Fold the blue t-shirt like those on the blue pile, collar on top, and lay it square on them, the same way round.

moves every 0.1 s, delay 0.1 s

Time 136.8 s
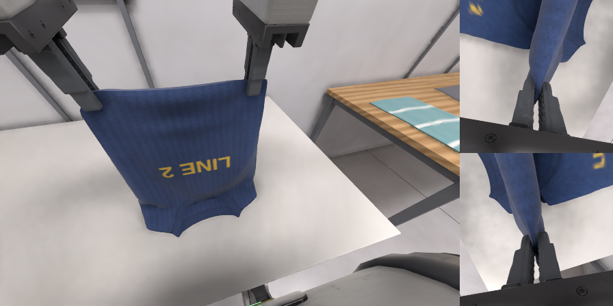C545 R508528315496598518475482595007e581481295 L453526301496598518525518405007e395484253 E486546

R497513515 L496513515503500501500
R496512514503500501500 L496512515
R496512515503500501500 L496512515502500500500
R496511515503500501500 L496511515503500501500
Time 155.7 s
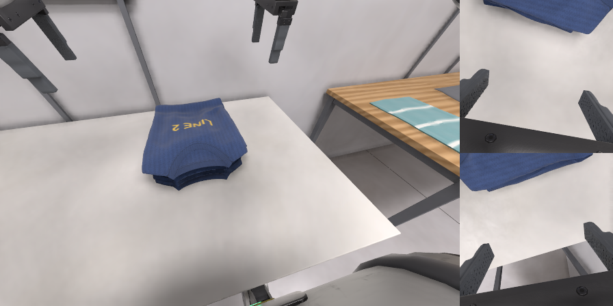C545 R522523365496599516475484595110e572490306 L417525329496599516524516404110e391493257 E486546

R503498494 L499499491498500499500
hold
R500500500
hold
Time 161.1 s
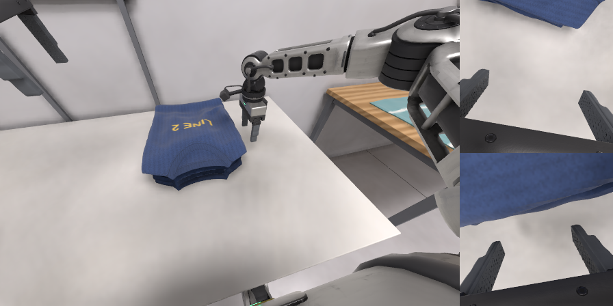C545 R518582360500600501475499597088e574511315 L417524326497599513525514404110e390493256 E486546

R510458503502500501505
R508455502502500500500
R506454502502500500504
R505453502502500501500
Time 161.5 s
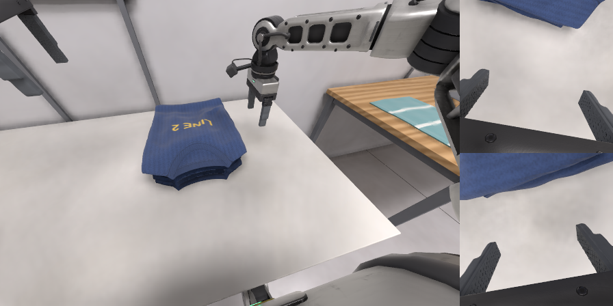C545 R522564361499600505475495597097e577504311 L417524326497599513525514404110e390493256 E486546

R504454502503500501504
R502456502
R501459502502500500504e494482493
R500462502503500500500
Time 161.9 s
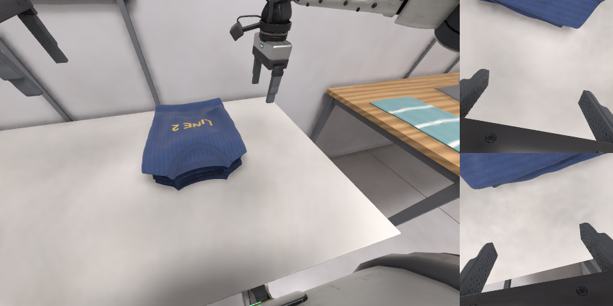C545 R523544362498600508475491596105e576496308 L417524326497599513525514404110e390493256 E486546

R501465501503500500503
R500468501502500501500
R499472501
R499476501501500500500
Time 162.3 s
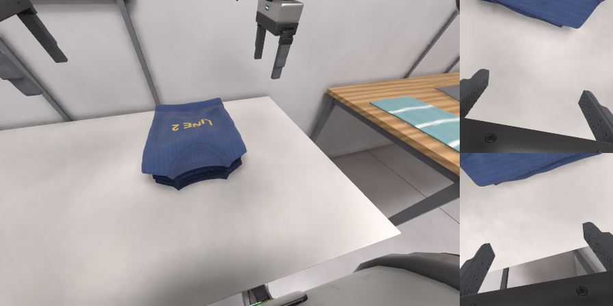C545 R523529363497599512475488596108e574491306 L417524326497599513525514404110e390493256 E486546

R499480500502500500500
R500488500
hold
hold
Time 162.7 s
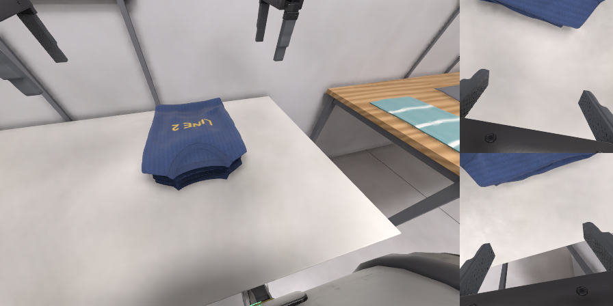C545 R523522363496599514475486596108e572489305 L417524326497599513525514404110e390493256 E486546

hold
hold
hold
hold
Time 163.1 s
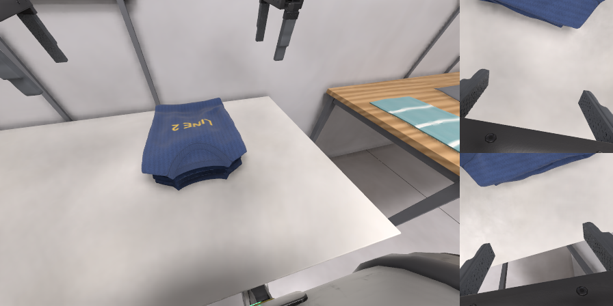C545 R523522363497599514475486596108e572489305 L417524326497599513525514404110e390493256 E486546

hold
hold
hold
hold
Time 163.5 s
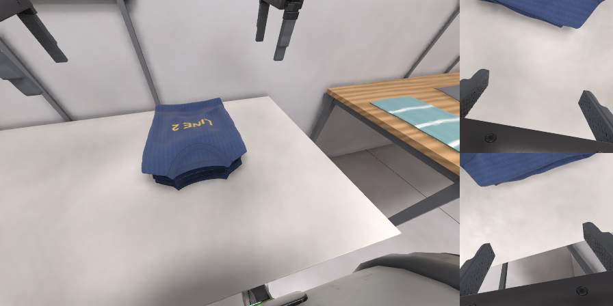C545 R523522363497599514475486596108e572489305 L417524326497599513525514404110e390493256 E486546

done
